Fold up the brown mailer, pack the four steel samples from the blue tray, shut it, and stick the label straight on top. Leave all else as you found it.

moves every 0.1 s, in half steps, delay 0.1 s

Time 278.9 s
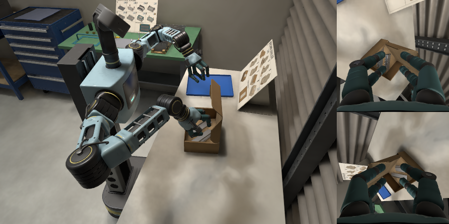C542 R522659404555578529431562463030t518477631i519523631m481523631r481476631e437622335 L533659492547578458558437448030t519523631i519477631m481477631r481523631e474635581

R532506470531530510500 L541508523474470517500t500509500r500509500
R541508463536538511500 L548508526468464521500
R544508459539542515500 L552508529463460524500
R547510458541542515500r500499500 L554508530463458524500
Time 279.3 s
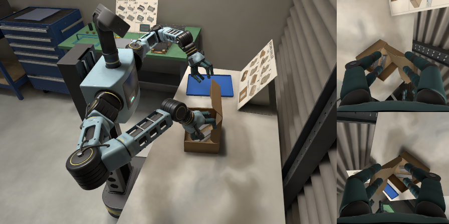C542 R527660400556577532424563481048t518468631i519532631m481532631r481468631e436623335 L538660494547577456569437464048t519533631i519468631m481468631r481532631e472636582

R547510458543544516500 L556510530461456523500
R547510458544544514500 L556510530461456523500
R544510459540542513500 L552512529464458522500
R541514465536538511500 L547514523466462521500
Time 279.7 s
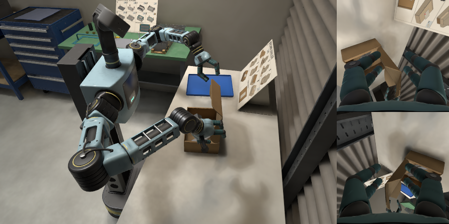C542 R535662394557573537418556515049t518468631i519533631m481533631r481467631e437625335 L547662499547573451582444495050t519533631i519467631m481467631r481533631e471637582

R531526481532528506500 L534528511470472514500
R524542497525520502500 L525542495477480507500
R515556519518512495500 L511556478484488499500
R509558537511506491500 L501558463487494494500
